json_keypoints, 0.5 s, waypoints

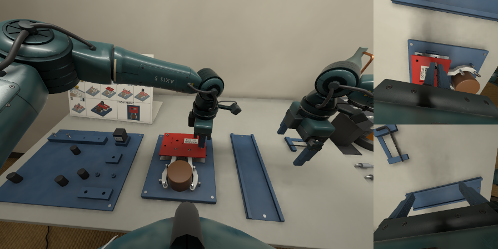R 400 -310 937, 0 0 -100, -100 9 0, 110. L 438 -50 906, 0 0 -100, -99 17 0, 8. Base. Head 0 42. Camera 113 0 1278, 74 0 -67, 0 -100 0
{"right": {"points": [400.7, -310.3, 1056.7, 465.2, -316.2, 936.6, 335.7, -304.3, 936.9]}, "left": {"points": [438.2, -50.4, 1026.3, 423.9, -47.9, 906.4, 451.7, -52.6, 906.3]}, "base": [0.0, 0.0, 0.000], "head": [0.001, 0.733]}

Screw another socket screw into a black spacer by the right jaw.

{"left": {"points": [437.5, -50.5, 1013.3, 428.9, -45.6, 893.3, 446.6, -54.8, 893.3]}, "base": [0.1, 0.0, 0.000], "head": [-0.002, 0.733]}
